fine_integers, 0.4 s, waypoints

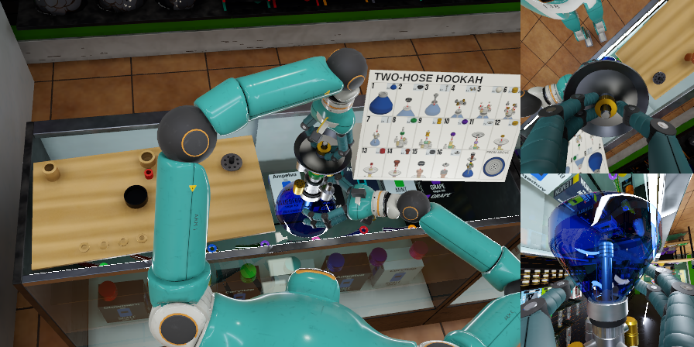R 408 31 88, 8 91 -41, -100 8 -2, 87, tips 0 -52 146, 12 59 147, -12 46 147. L 411 47 295, 1 0 -100, 37 93 0, 21, tips 0 19 145, 12 -20 146, -12 -18 146. Base. Camera -257 95 1190, 54 6 -84, 22 -97 7
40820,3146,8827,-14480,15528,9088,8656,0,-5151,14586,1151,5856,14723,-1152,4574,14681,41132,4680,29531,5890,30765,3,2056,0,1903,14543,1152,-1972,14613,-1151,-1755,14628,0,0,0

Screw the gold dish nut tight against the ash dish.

40773,3264,7843,-14618,15664,9071,7250,0,-2932,14454,1152,4181,14874,-1151,2849,14537,41263,4580,29455,17981,25676,66,592,0,1250,14377,1152,-1444,14435,-1151,-1304,14527,-67,5,4
